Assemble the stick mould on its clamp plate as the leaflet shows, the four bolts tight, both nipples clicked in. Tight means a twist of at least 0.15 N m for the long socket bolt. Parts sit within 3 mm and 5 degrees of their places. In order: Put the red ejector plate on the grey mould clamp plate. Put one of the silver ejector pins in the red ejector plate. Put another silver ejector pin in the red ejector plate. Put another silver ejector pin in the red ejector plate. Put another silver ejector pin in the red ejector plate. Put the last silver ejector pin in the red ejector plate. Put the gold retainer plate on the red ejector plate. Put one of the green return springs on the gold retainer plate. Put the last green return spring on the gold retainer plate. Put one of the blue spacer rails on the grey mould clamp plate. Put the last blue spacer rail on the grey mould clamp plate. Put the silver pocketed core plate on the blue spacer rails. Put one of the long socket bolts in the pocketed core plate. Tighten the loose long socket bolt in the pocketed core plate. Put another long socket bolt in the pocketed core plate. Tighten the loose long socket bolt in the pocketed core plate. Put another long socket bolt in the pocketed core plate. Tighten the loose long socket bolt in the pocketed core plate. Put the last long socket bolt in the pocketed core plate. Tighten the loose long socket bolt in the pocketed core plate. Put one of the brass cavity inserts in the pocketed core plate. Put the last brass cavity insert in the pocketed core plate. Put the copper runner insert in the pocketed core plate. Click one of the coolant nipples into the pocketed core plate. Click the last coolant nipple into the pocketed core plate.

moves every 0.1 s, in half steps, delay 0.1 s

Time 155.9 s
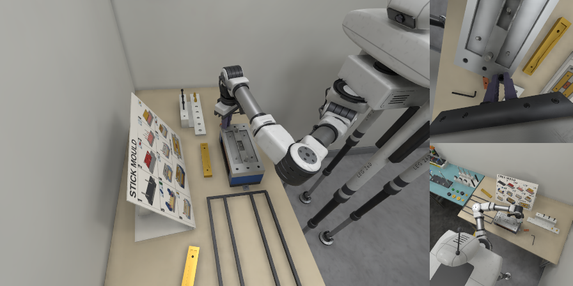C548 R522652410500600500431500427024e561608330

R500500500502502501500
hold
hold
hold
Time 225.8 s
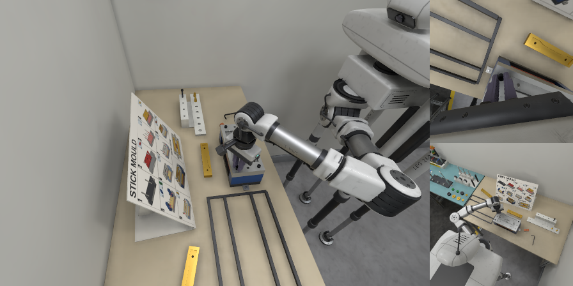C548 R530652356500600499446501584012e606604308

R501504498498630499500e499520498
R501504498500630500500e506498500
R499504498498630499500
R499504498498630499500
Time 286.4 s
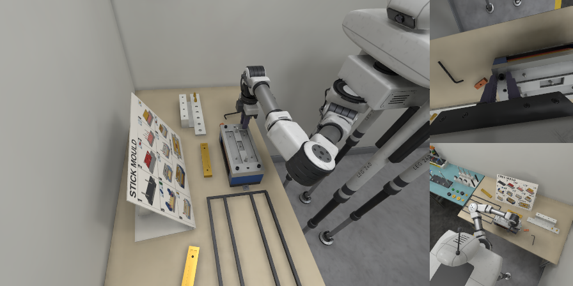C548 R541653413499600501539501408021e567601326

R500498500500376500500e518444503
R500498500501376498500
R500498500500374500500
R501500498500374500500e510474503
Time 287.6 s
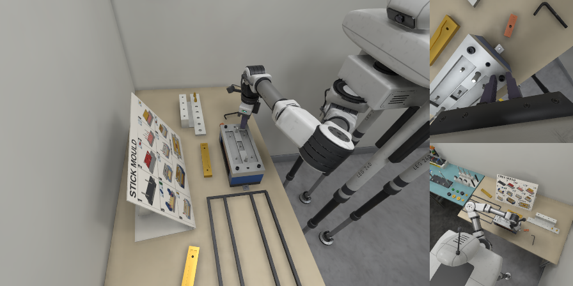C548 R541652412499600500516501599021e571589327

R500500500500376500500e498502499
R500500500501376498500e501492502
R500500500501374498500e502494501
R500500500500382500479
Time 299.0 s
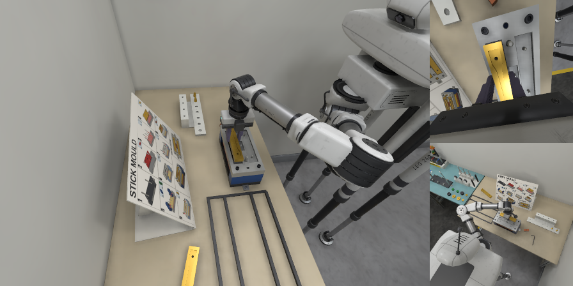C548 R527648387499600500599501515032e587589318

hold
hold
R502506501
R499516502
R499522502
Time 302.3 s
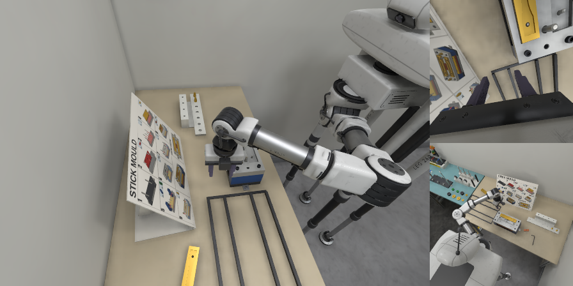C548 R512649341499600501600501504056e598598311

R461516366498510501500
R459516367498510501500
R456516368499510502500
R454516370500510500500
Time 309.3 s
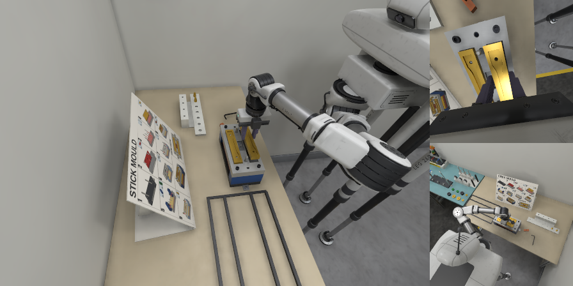C548 R542647390499600500599501516032e594588315

R500512500498500499500
R502520499
R502520499
R501518498498500499500
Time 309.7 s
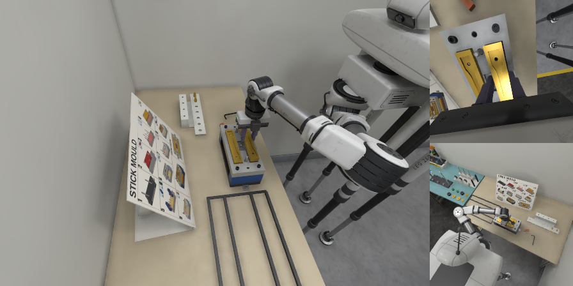C548 R542652390499600499599501516032e594590315

R500512500
R499506502
hold
hold
hold
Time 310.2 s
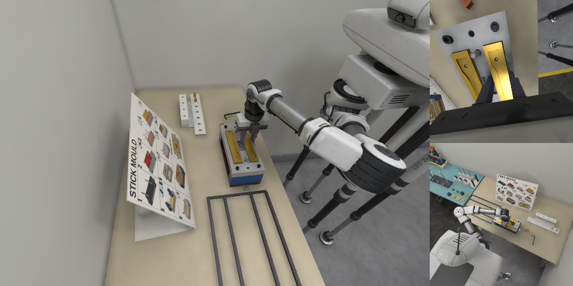C548 R542653390500600499599501516032e593590315

hold
R500504500500500500514
R500502500500500500509
hold
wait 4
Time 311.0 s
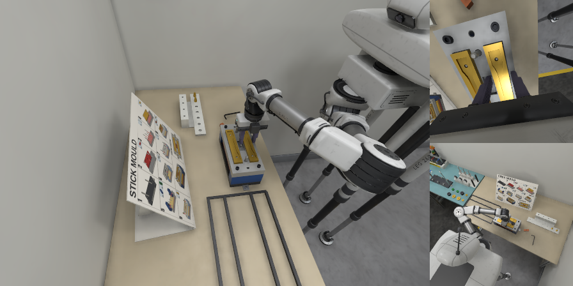C548 R542653390500600499599501516041e593590315

hold
R501488498
R500474500500502500500
R494458515500514500500
R484452537500528500533
R469460568500544500500
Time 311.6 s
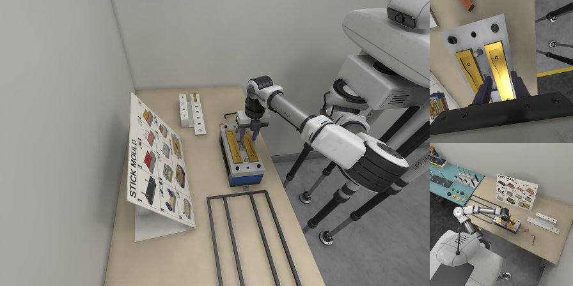C548 R541647392499600499599501510041e590588317

R455474590500552500500
R451488605500556500500
R448498608500554500500
R451506607502554501500
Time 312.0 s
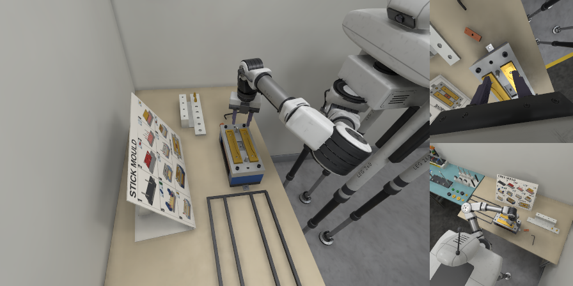C548 R533643410499600499597500475060e569587330

R450516601502554501500
R456534586502554501500
R464554571502550501500
R478574544502546501500
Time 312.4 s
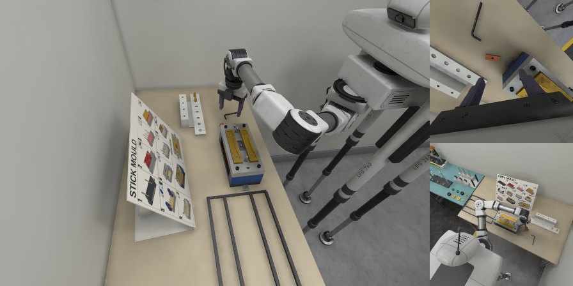C548 R524647429500600500581500441074e552592344

R489584518501544502500
R498580501501536502500
R501564496500526500500
R501544498500512500500
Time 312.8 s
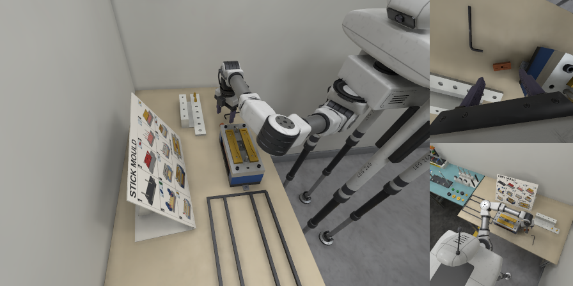C548 R522663433499600501562501421074e548601346

R501526498
R502512501
R500504500
hold
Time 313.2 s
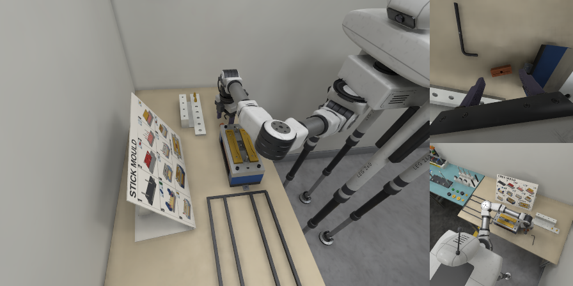C548 R522668433499600500559501419074e548603346

hold
R500500500
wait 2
R504514501500502500500
R506528500
R504534499
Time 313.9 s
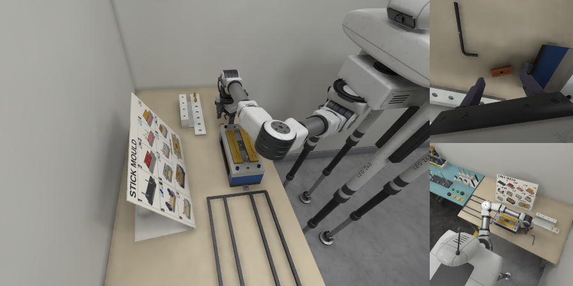C548 R523669433499600501559501419074e548604346

R500528500500500500460
R499518502500500500460
R499510502500500500460
R500504500500500500460
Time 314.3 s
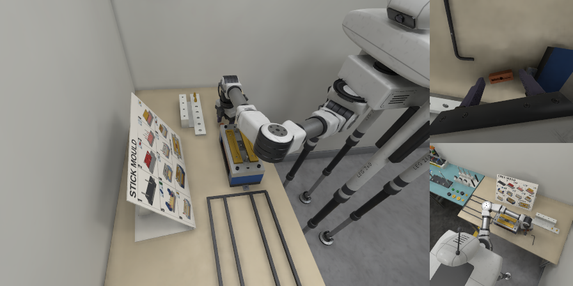C548 R523674433499600500558501419061e547606346

R500500500500500500460
R500500500500500500490
R500500500500500500490
R500500500500500500490
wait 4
R498478499
R498454501
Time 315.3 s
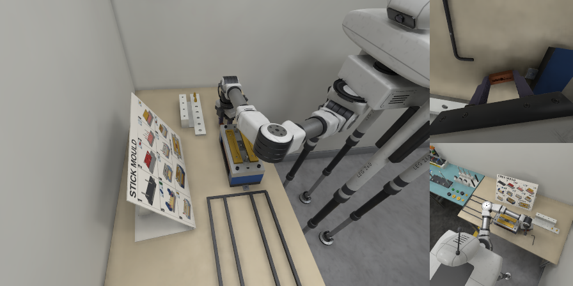C548 R523674433499600500559501419049e548606346

R498432501
R500428500
R500450500
R502478501
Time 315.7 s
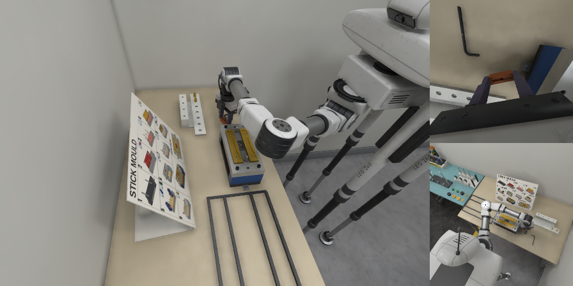C548 R523662433499600501558501419049e549600346

hold
hold
hold
R500486500500502500500
R498468499500506500500
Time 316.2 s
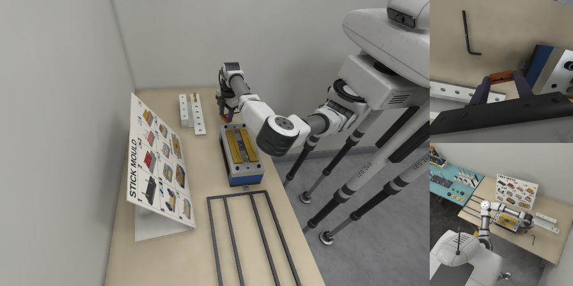C548 R523660433499600500558501419049e549599346

R500440494500512500500
R505422483500518500500
R513420452500522500500
R524434417500524500500
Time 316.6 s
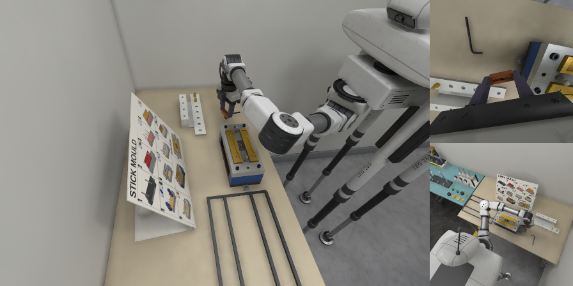C548 R523648431499600501551501414049e553594343

R530456386500526500500
R536472371500528500500
R537488369498528499500
R536498373498526499500e614508421
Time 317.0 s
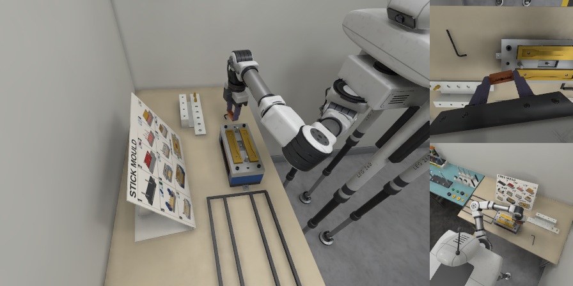C548 R530640408499600501534502406049e571597325

R529506390499524498500e606502437
R524512409498520499500
R516524440500514500500
R510532463500510500500
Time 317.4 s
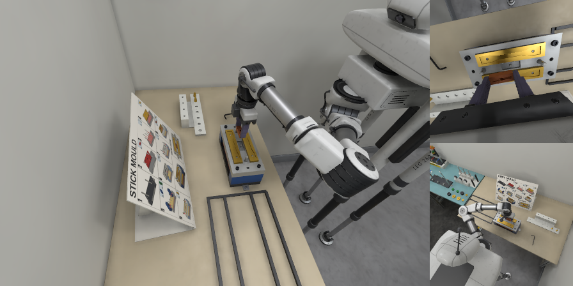C548 R535641388499600501519501402049e588600314

R504530485
R501522496
R499514502
R499506502
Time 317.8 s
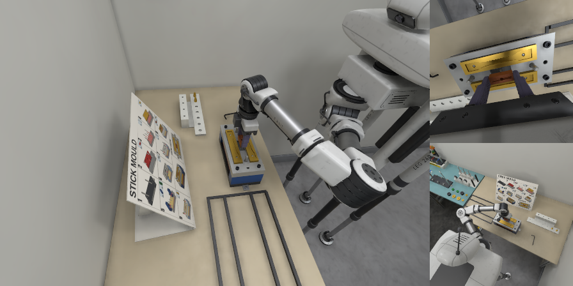C548 R536647385499600501516501401049e590603313

hold
hold
R499506502
R501514502499500498500
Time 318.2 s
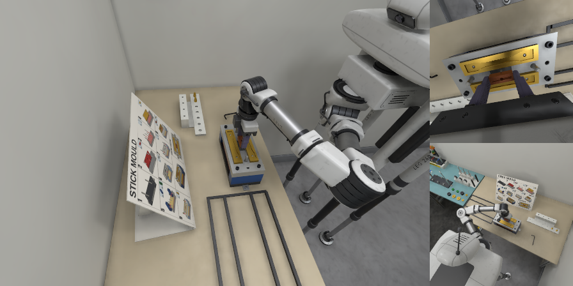C548 R536648385499600501516501401049e590604313

R501522502
R502522501
R500520500
R500516500
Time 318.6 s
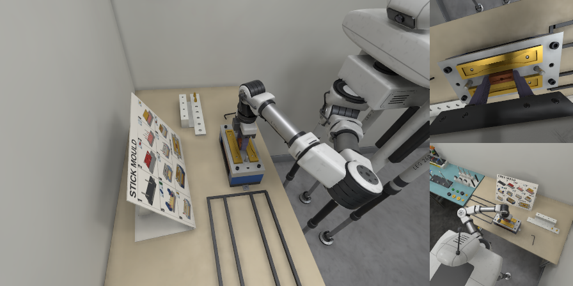C548 R536652385500600500516500401049e589605313

hold
hold
R499504502
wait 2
R500502500500500500514
R502502501500500500513
hold
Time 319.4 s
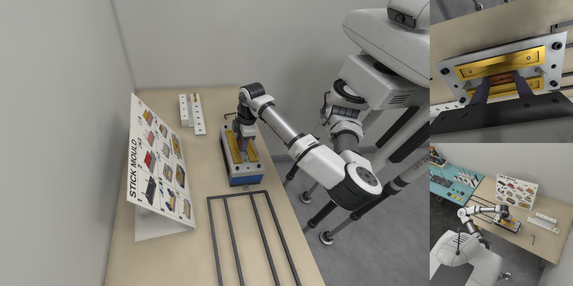C548 R536653385500600501516501401049e589606313

hold
hold
hold
hold
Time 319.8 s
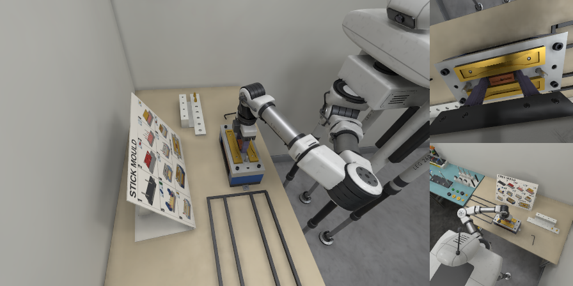C548 R536653385500600500516500401062e589606313

R500484500
R499468504
R490448522
R475442547500500500474
R457450582
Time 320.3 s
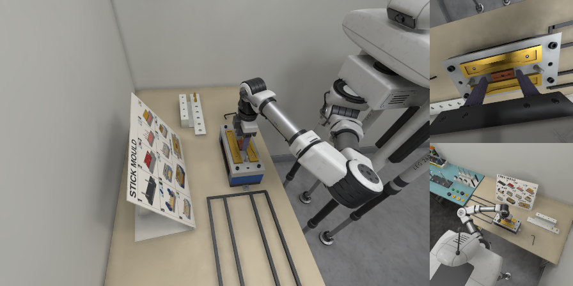C548 R535646388500600500516500401062e584601316

R444470609
R434488625
R430496630
R430498630
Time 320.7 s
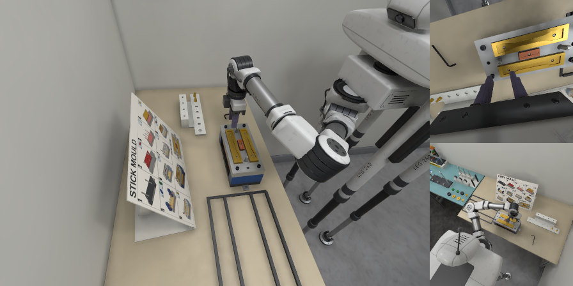C548 R524640409500600500516500401036e562594333

R428498630
R427500627
R427500627
R426500629
